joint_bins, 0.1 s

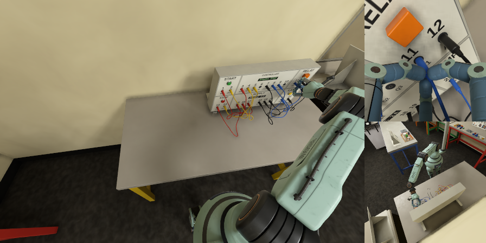R joints 56 67 51 87 43 52, 592 -599 207, 88 -13 -45, -47 -28 -84, 6, tips 0 -8 131, 10 6 130, -11 7 130. Torso joints 320. Base. Head -9 54. Camera 38 199 762, 58 -9 -81, -15 -99 0

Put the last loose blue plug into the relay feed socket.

128 127 130 129 128 127 0 128 128 128 128 128 128 128 128 128 128 128 128 128 128 128
